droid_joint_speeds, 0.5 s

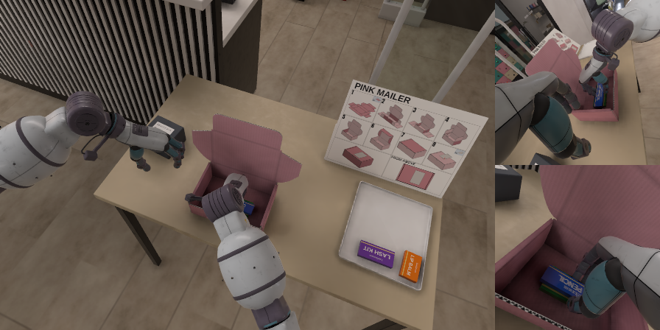R joints 53 19 -47 98 13 -81 45, 746 -3 35, 4 0 -100, 100 5 4, 34, tips 21 29 153, 29 83 155, 5 84 155. L joints 60 49 -37 105 78 -70 -18, 691 202 200, 5 -7 -100, -55 83 -9, 66, tips 21 -15 153, 30 -101 154, 6 -101 155. Torso joints 529. Base. Camera 290 -219 993, 52 20 -83, 40 -92 3

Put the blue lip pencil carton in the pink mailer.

[0.00, 0.00, 0.00, 0.00, 0.00, 0.00, 0.00, 0.49, 0.000, -0.028, 0.000, 0.000, 0.033, 0.000, 0.000, 0.030, 0.000, 0.00, 0.00, 0.00, 0.00, 0.00, 0.00, 0.00, 0.44, 0.000, 0.000, 0.000, 0.000, 0.000, 0.000, 0.000, 0.000, 0.000, 0.000, 0.000, 0.000, 0.000]
